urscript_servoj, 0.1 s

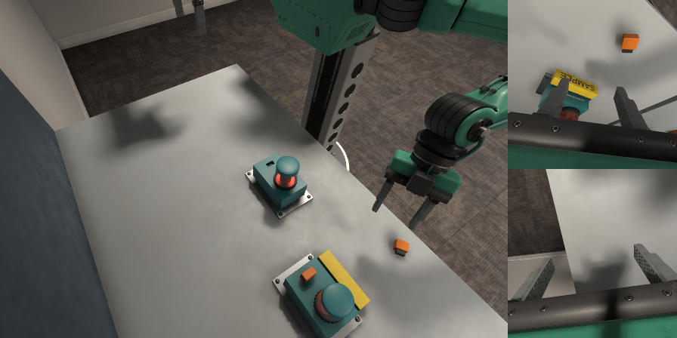R joints 96 38 -77 123 -77 101 -94, 439 -121 261, 0 0 -100, 0 100 0, 110. L joints 81 112 -90 132 67 -64 46, 375 560 126, 39 17 -90, -35 94 3, 63. Torso joints 643. Camera 751 578 621, -35 -46 -82, -80 60 1
servoj([1.6841, 0.6691, -1.3507, 2.1411, -1.3357, 1.7649, -1.6369]) # right
rq_move(0) # right
servoj([1.4125, 1.9537, -1.5771, 2.2972, 1.1732, -1.1117, 0.8038]) # left
rq_move(110) # left
set_torso([0.643])

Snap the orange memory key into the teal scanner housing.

servoj([1.3959, 2.0228, -1.6576, 2.3060, 1.0432, -0.9799, 0.8519]) # left
rq_move(119) # left
